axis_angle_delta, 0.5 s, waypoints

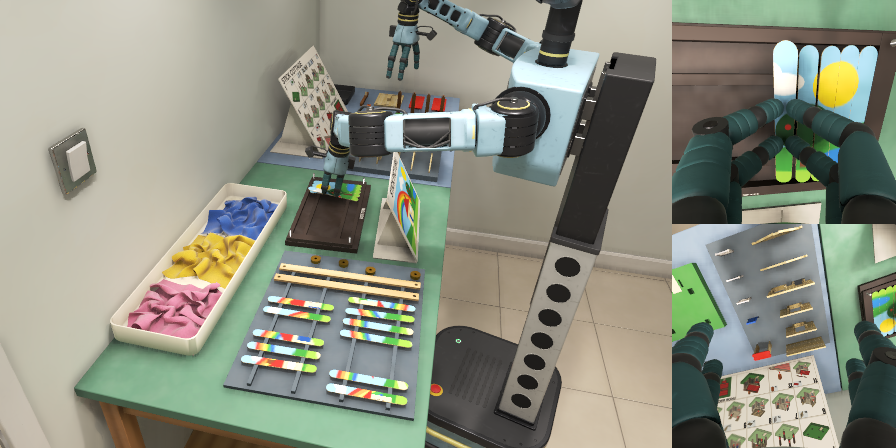R 495 -253 320, 0 0 -100, 0 100 0, 112, tips 19 -66 131, 19 66 131, -19 66 131, -19 -66 131. L 548 94 50, 18 -5 -98, 33 -94 11, 1, tips 18 9 129, 19 -8 129, -19 -8 129, -19 9 130. Base. Camera -69 1231 798, 39 -74 -56, -88 -48 2

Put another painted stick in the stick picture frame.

right position: 0.0 0.0 0.0
left position: -0.2 0.1 -0.5; rotation: -0.95 0.31 -0.07 5.4; gripper: 0.0; thumb: 0.0 -0.1 0.0; index: 0.0 0.4 -0.1; middle: 0.0 0.4 -0.2; ring: 0.0 -0.5 -0.2
base: 0.0 0.0 0.0
